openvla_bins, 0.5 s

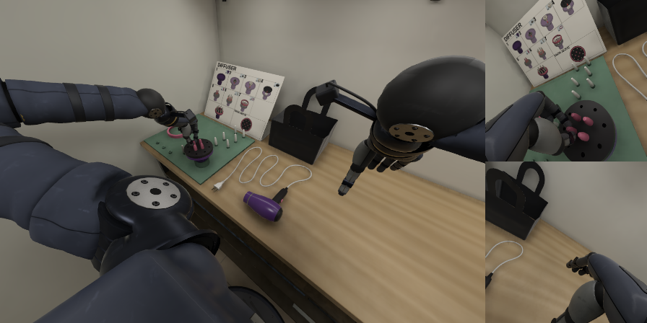R 241 28 345, 0 72 70, 76 -46 47, 96, tips 15 -12 123, 21 106 124, 4 106 125, -13 107 122, -28 104 102. L -189 -76 620, 0 71 71, -33 67 -67, 0, tips 16 -37 125, 16 -57 126, 6 -45 63, -10 -43 56, -22 -42 51. Base. Head 49 44. Camera 496, 0 -72 -70

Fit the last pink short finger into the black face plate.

128 128 128 128 128 128 255 128 128 128 128 128 128 128 128 128 128 128 128 128 128 128 128 125 125 128 128 128 1 128 128 128 128 128 128 128 128 128 128 128 128 128 128 128 128 128 128 128 128
